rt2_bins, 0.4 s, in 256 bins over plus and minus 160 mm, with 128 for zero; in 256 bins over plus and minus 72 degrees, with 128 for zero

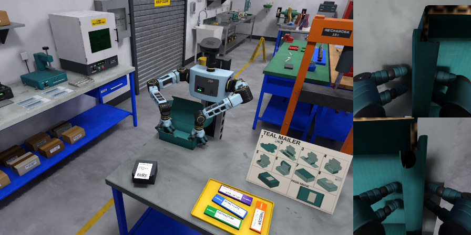R 511 -122 1, 0 2 -100, 3 -100 -2, 44, tips 19 -30 114, 19 30 114, -19 30 114, -19 -30 114. L 502 129 2, 0 0 -100, 4 -100 0, 14, tips 19 15 109, 19 -15 109, -19 -15 109, -19 15 109. Base. Camera 1651 611 950, -75 -42 -51, -50 86 2

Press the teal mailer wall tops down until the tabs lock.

0 128 128 128 128 128 128 153 128 128 128 128 128 128 128 128 128 128 128 128 128 128 126 128 128 128 226 128 128 128 128 128 128 128 128 128 128 126 128 128 128 128
